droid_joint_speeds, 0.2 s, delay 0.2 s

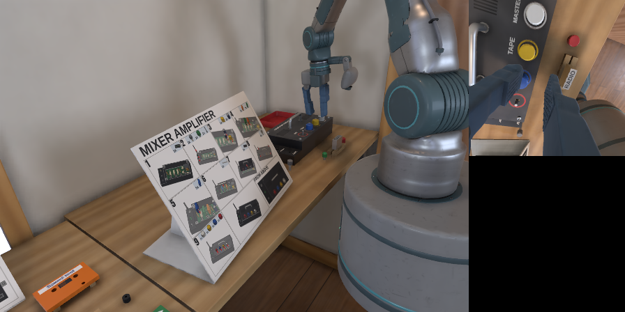R joints 39 25 114 -6 45 -126, 381 -306 928, -11 -1 -99, -99 -2 11, 34. Torso joints 160. Base. Camera -46 691 1282, 58 -69 -43, -78 -62 -7

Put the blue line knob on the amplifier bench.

[-0.04, 0.07, 0.02, 0.00, -0.09, 0.05, 0.63, 0.000, 0.000, 0.000, 0.00]
